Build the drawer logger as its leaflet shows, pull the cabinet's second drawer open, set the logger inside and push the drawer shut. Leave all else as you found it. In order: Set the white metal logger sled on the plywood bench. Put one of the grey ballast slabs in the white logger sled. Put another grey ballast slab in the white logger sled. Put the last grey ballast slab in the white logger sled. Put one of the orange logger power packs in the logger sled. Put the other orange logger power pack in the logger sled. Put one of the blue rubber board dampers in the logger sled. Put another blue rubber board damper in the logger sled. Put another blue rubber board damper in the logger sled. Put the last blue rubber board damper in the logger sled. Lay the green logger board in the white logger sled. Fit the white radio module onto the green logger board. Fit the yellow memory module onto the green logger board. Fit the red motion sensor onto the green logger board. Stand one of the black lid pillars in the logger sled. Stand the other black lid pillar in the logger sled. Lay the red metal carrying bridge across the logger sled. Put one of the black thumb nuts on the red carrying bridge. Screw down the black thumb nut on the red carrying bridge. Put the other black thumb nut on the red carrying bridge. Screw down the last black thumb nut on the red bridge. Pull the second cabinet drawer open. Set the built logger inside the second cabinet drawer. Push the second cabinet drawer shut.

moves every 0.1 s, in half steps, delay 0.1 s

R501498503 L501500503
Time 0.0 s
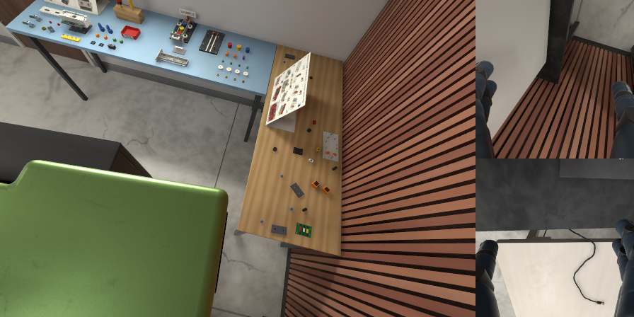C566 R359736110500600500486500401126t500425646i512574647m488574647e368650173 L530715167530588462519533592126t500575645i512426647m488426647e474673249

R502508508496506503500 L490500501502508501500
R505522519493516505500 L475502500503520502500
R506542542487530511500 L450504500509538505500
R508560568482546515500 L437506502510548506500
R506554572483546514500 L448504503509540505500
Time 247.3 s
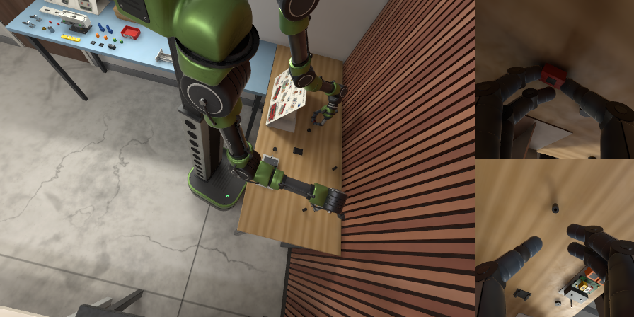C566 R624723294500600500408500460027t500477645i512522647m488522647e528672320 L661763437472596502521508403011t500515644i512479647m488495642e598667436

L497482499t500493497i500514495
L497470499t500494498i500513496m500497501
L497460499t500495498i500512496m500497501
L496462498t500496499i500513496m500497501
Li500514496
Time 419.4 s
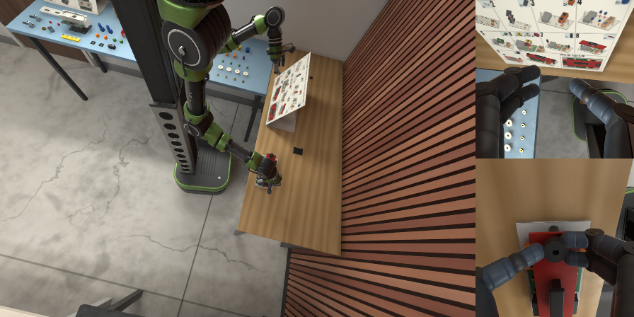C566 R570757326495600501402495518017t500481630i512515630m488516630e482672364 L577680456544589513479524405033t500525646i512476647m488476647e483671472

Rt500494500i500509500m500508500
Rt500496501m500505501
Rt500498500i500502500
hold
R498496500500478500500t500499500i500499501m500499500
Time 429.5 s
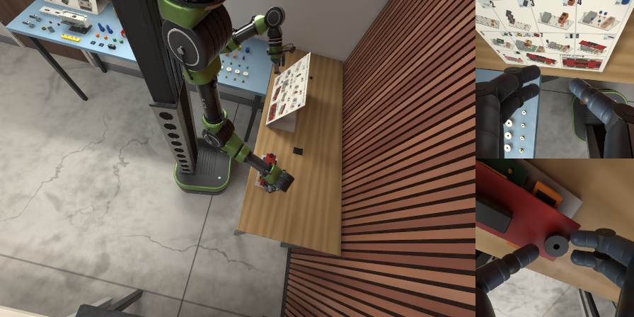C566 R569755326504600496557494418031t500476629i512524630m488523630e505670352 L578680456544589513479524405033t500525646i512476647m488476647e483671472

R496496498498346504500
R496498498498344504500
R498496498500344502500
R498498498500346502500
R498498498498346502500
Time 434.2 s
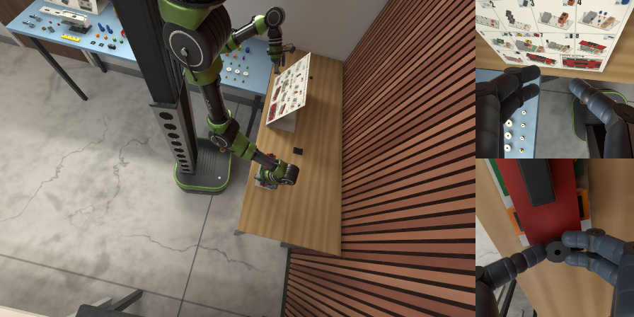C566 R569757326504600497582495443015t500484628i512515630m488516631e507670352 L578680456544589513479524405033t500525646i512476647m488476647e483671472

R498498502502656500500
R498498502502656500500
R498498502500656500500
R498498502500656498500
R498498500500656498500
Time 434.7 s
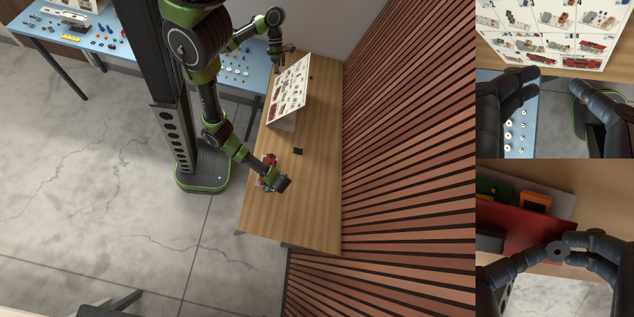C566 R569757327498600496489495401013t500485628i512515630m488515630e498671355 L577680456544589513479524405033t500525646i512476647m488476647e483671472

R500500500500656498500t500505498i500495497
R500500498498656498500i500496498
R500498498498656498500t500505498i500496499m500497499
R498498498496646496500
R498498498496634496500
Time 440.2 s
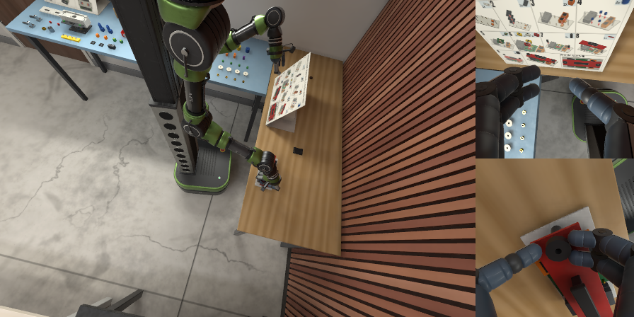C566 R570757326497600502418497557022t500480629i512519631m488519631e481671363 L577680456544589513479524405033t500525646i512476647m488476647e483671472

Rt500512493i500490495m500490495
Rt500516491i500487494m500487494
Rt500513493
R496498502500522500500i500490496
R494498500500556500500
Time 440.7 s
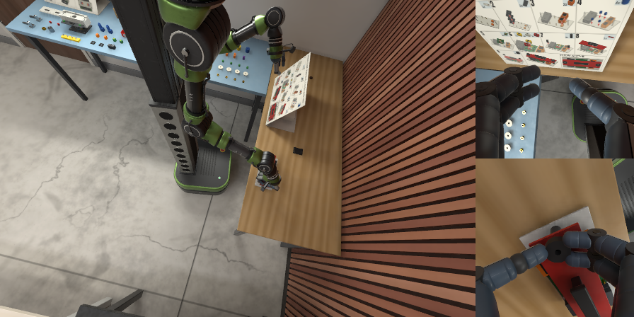C566 R570757326497600502420496559015t500485627i512516629m488517629e481672363 L578680456544589513479524405033t500525646i512476647m488476647e483671472

R494498500500592500500
R494498498500620500500
R494496498498640500500
R494496498498650500500
R492496499498656502500
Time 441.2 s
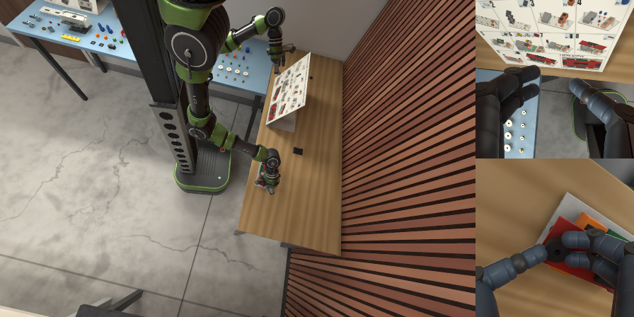C566 R569757326499600506485494599014t500484627i512515629m488516629e488672361 L578680456544589513479524405033t500525646i512476647m488476647e483671472

R492496499498658502500
R492498501498658504500
R494496500498656504500t500511494i500491496m500489495
R494496502498656504500
R494496502500656504500
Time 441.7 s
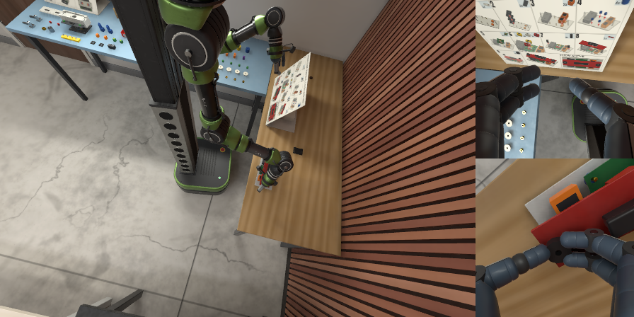C566 R568757326504600504574495567011t500487626i512514629m488515629e500671358 L578680456544589513479524405033t500525646i512476647m488476647e483671472

R494498502500656504500
R494498502502656504500
R494498502502658504500
R496498502502658502500
R496498502502658502500
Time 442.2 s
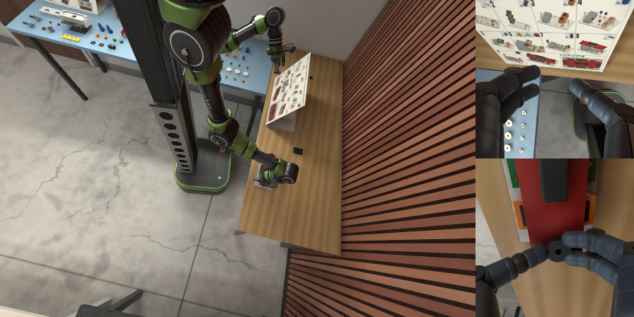C566 R568757327504600499594496466013t500486627i512515630m488516630e508670353 L578680456544589513479524405033t500525646i512476647m488476647e483671472

R498498502502658502500
R498498502502658500500
R498498502502658500500
R498498502502658500500
R500498502502660498500
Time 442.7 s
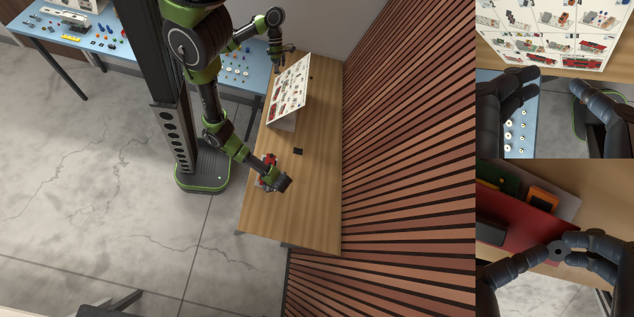C566 R569757327500600496503496400013t500486628i512515630m488516630e500671354 L578680456544589513479524405033t500525646i512476647m488476647e483671472

R500498500502660498500
R504496500500660498500t500510495i500491496m500490496
R504496498500656498500m500491496
R504498498498646496500t500509496i500492496m500491496
R502498500498624496500t500506497i500495497m500494497
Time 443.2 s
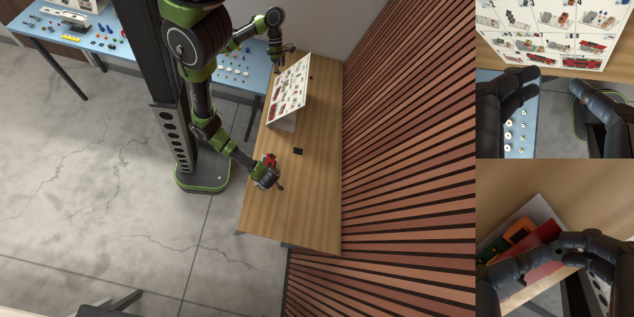C566 R569757327495600499414495450008t500489626i512512630m488514630e487672361 L577680456544589513479524405033t500525646i512476647m488476647e483671472

R502498500498582494500t500501499i500499499m500498499
R500498502t500499499i500501499m500499499
Rt500498500i500502499m500498499
Rt500498499i500504499m500499498
Rt500494500i500508499m500501498
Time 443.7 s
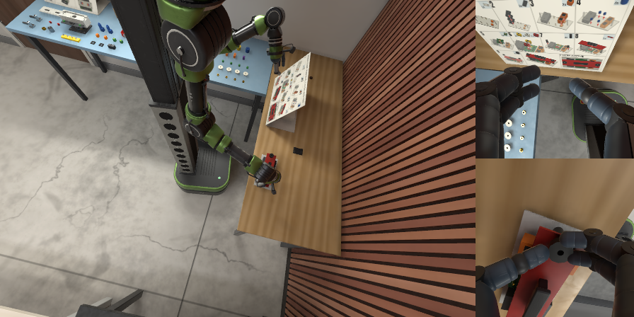C566 R569757326497600500402497482014t500486626i512513630m488520631e483672364 L577680456544589513479524405033t500525646i512476647m488476647e483671472

Rt500491502i500511500m500503499
Rt500492503i500511500m500502499
Ri500509501
Ri500504501
R498498498500488500500t500499501i500499501
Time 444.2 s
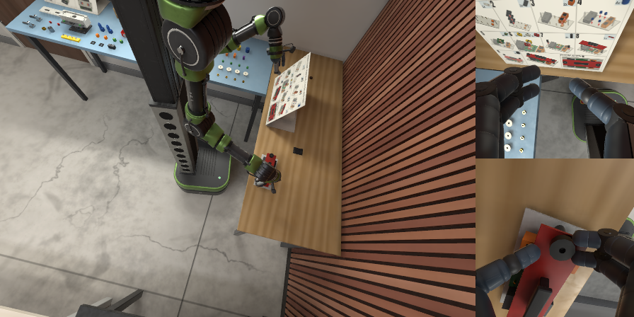C566 R569757327497600500401497483031t500477629i512526630m488524630e483672364 L577680456544589513479524405033t500525646i512476647m488476647e483671472

R498496498500458500500i500497501m500499501
R498494498500426500500i500497500
R498498500500404500500
R498500500500408500500
R498500500502436500500
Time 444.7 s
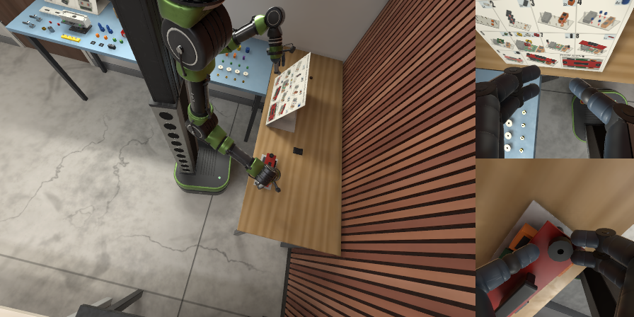C566 R569757327497600498415496447030t500476629i512524631m488523631e486672362 L577680456544589513479524405033t500525646i512476647m488476647e483671472

Ri500499500
hold
hold
hold
R494500500498500500500
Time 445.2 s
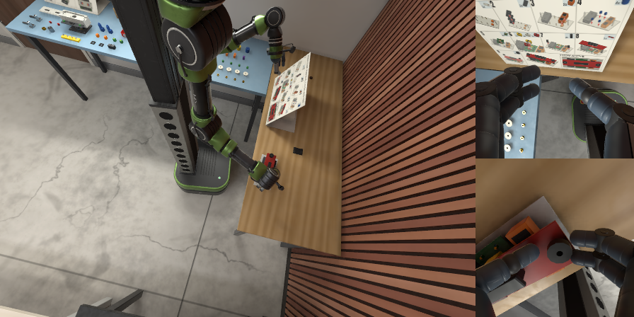C566 R569757327497600498428497431030t500476629i512523631m488523631e490672360 L578680456544589513479524405033t500525646i512476647m488476647e483671472

R492500501t500504500i500496500m500495500
R492500501t500512500i500488500m500488500
Rt500504499i500497499m500497499
R496500500t500502500i500498499m500497499
Rt500501499i500499499m500498499
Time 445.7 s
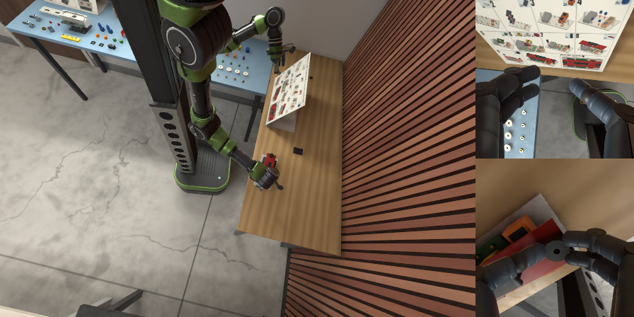C566 R568757327497600497428496431017t500482629i512517631m488517631e489672361 L577680456544589513479524405033t500525646i512476647m488476647e483671472

Rt500508497i500493498m500493498
Rt500514492i500489495m500489495
Rt500515490i500487494m500488493
R498498500500506500500m500488494
R500498498500536500500t500514491
R500498496500570500500t500514492i500489495
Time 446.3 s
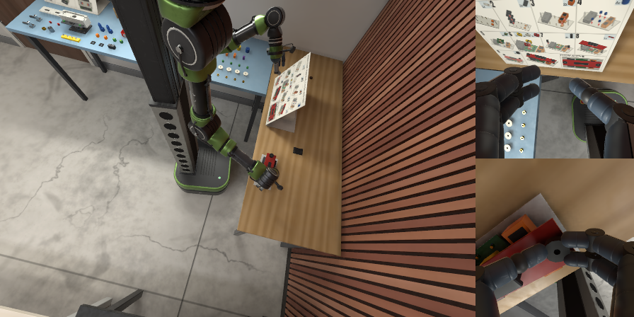C566 R568757327497600497427496432013t500484628i512515630m488515630e488672361 L578680456544589513479524405033t500525646i512476647m488476647e483671472

R500498496500596500500
R498498496500608498500
R498498496498612498500
R496498498498610498500t500511494i500493496m500489495
R498498500500582496500t500503499i500498499m500497499
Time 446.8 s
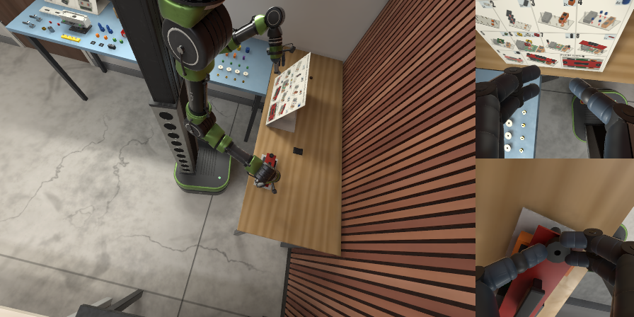C566 R568757326494600499401494491010t500486627i512511630m488515630e482672364 L578680456544589513479524405033t500525646i512476647m488476647e483671472

R500498502500548496500t500498501i500503501m500501501
Rt500496501i500505501m500501500
Rt500495500i500507500m500501499
Rt500495500i500507500m500501499
R498500506t500495501i500512501m500502499
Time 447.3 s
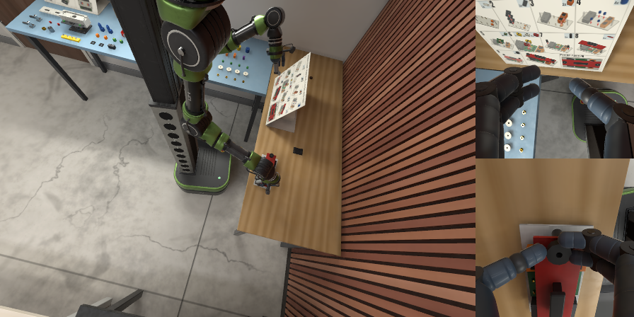C566 R568757325496600501402496518018t500482628i512513630m488521632e480671365 L577680456544589513479524405033t500525646i512476647m488476647e483671472

Rt500496501i500510501m500502499
Rt500497501
Ri500501500
hold
R498496500i500498500
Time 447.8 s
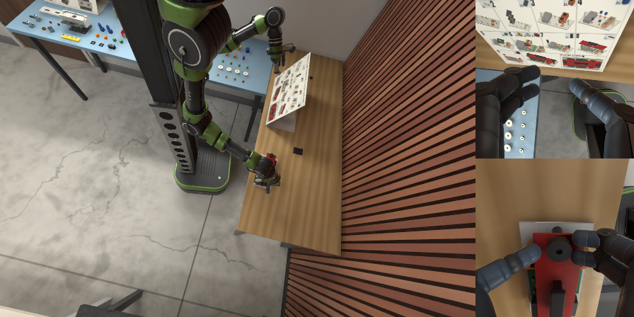C566 R568757326496600501402496519030t500477629i512525631m488523630e480671365 L577680456544589513479524405033t500525646i512476647m488476647e483671472

R498490500
R500482500
R498474500t500499500
R498476500
hold
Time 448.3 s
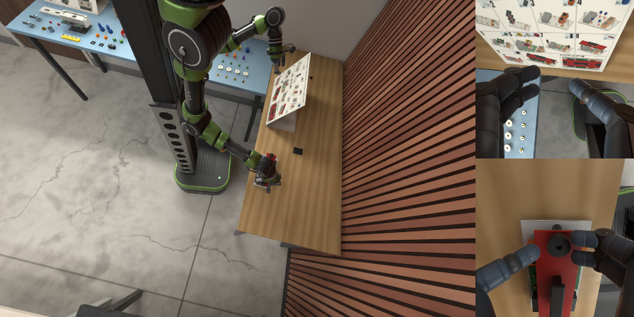C566 R568754326496600500402496519030t500476629i512523631m488524630e479671365 L578680456544589513479524405033t500525646i512476647m488476647e483671472

hold
hold
hold
R498502502500470500500
R496506502500438500500
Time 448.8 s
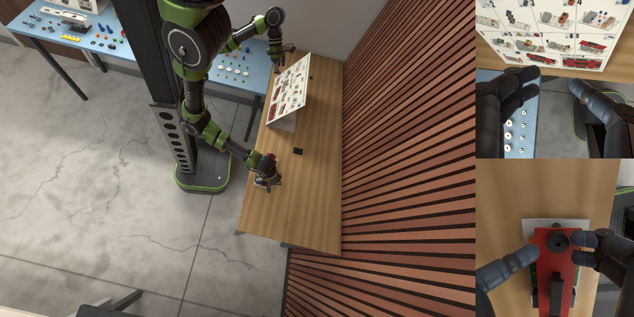C566 R568753326496600500401496516030t500476629i512523631m488524630e479671365 L577680456544589513479524405033t500525646i512476647m488476647e483671472

R496508504500412500500
R498510502502402498500
R498510502502398498500
R498510502502404498500
R498510502502430498500
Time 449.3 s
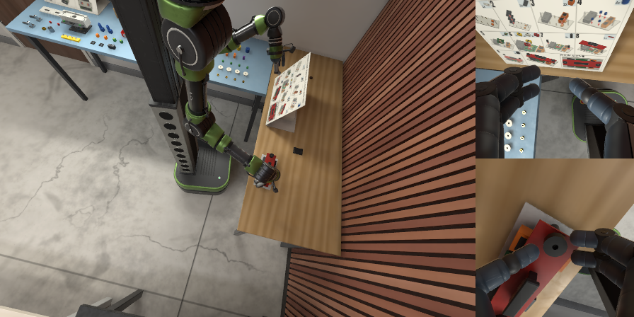C566 R567755327496600498409495460030t500476629i512523631m488524630e483672364 L577680456544589513479524405033t500525646i512476647m488476647e483671472

R498512502502460498500t500504500i500496500m500496500
Rt500512500i500488500m500488500
R498504500500494500500
Rt500502499i500498499m500498499
Rt500510494i500493496m500492496
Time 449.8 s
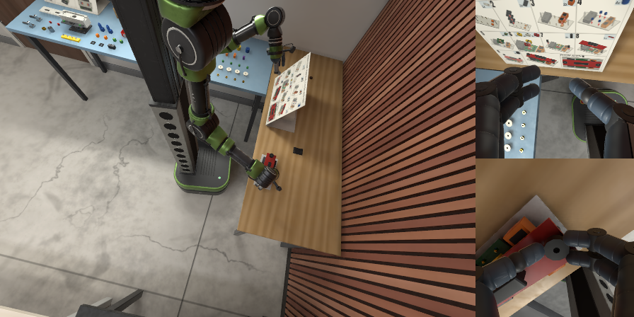C566 R568756327497600498421497439019t500481631i512517632m488518632e487672362 L577680456544589513479524405033t500525646i512476647m488476647e483671472

Rt500516490i500488493m500487493
R498502500500506500500t500518489i500486493m500486493
R498500500500532500500
R498500498500562500500t500515491
R498498498500586500500
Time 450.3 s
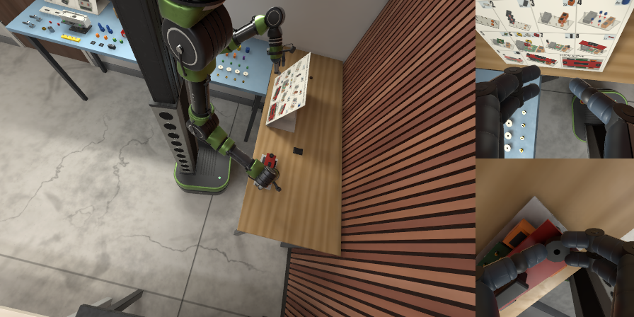C566 R568757327496600498413496450014t500484628i512514630m488516630e486672363 L578680456544589513479524405033t500525646i512476647m488476647e483671472

R498498498500596500500i500489495
R496498498500602498500
R498496498498598498500t500510495i500494497m500492497
R500496500498572496500t500504499i500498499m500495499
R500496502500542496500t500499500i500502500m500497499
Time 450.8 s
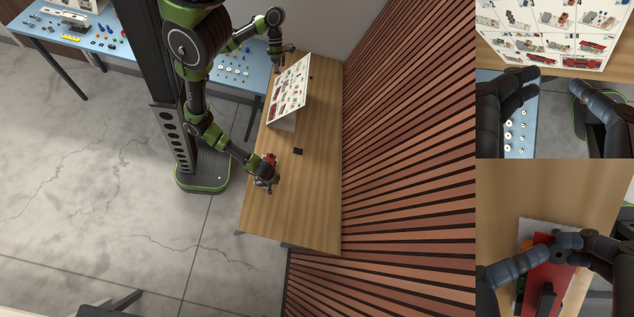C566 R567757326495600501401495511011t500486627i512509629m488519631e481671365 L577680456544589513479524405033t500525646i512476647m488476647e483671472

Rt500498500i500504500m500498499
Rt500497499i500506499m500498498
Rt500496500i500507500m500499499
Rt500493501i500514501m500502499
R500496506i500515501
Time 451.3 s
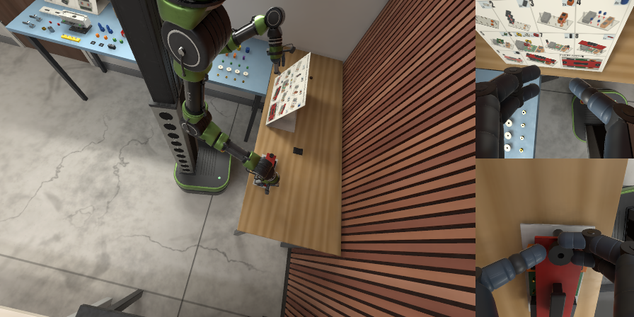C566 R568757325496600501402496519021t500481628i512514629m488524631e480671365 L578680456544589513479524405033t500525646i512476647m488476647e483671472

Rt500495501i500515501m500501499
Rt500497501i500504500m500499500
Ri500499500
R498496500i500497500
R498492500
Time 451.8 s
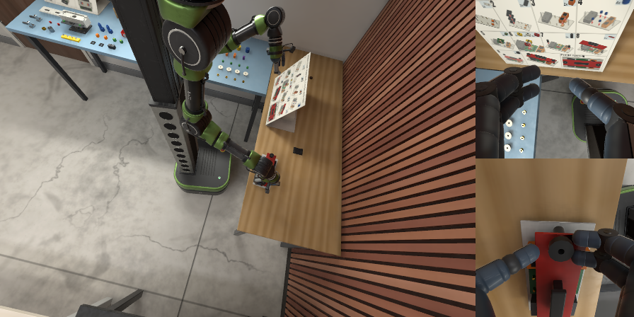C566 R568757326496600501402496519031t500476629i512525630m488524630e480671365 L577680456544589513479524405033t500525646i512476647m488476647e483671472

R498482502
R498474502
R498476502
hold
hold
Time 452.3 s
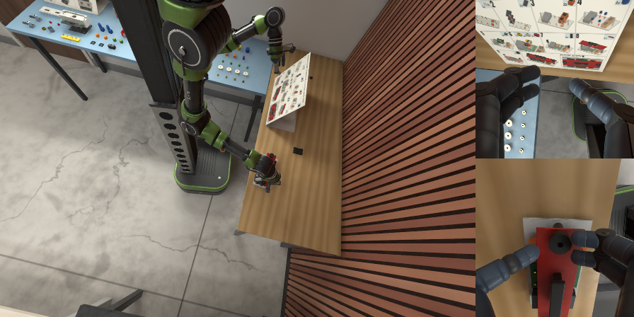C566 R568753327496600501402496519031t500476629i512524630m488523631e478671366 L577680456544589513479524405033t500525646i512476647m488476647e483671472

hold
hold
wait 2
R498476500498498500500
R500452504494492500500
R507434514482474503500
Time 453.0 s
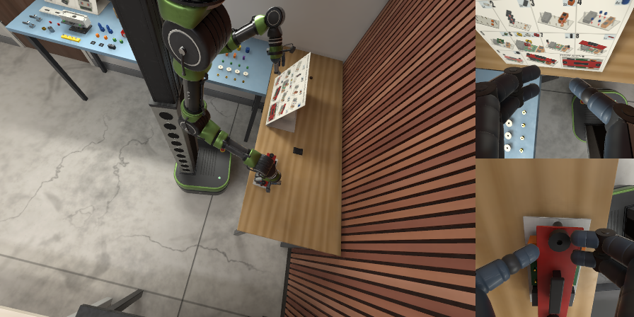C566 R568750327496600500402496518031t500476629i512524630m488523631e478671366 L578680456544589513479524405033t500525646i512476647m488476647e483671472

R514428525470452506500
R521426535460436507500
R523426540454426507500
R525426544450422506500
R523428544448422504500
